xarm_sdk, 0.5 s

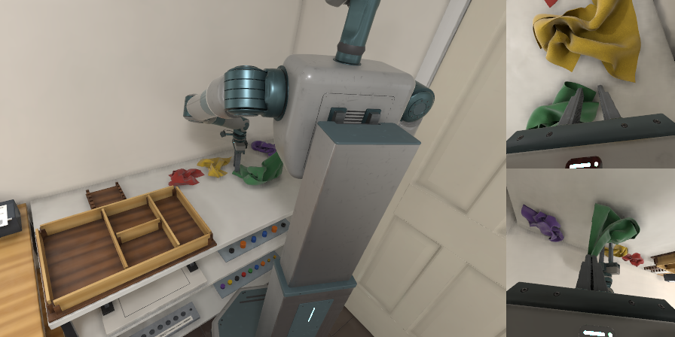R 563 -118 192, 50 59 -64, -76 65 0, 2. L 642 117 6, -1 -1 -100, 100 0 -1, 35. Base. Camera -587 392 855, 79 -24 -56, -21 -97 12
right.set_servo_cartesian([562.8, -118.4, 192.0, -179.9, 50.1, -130.1])
right.set_gripper_position(12)
left.set_servo_cartesian([641.9, 116.6, 5.7, -179.5, 0.4, 89.8])
left.set_gripper_position(231)
base.move(0.0, 0.0, 0.0)

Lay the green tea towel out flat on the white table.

right.set_servo_cartesian([562.6, -118.6, 192.1, -179.9, 50.1, -130.2])
right.set_gripper_position(0)
left.set_servo_cartesian([641.7, 116.6, -1.3, -179.6, 0.3, 89.8])
base.move(-0.1, 0.0, 0.0)
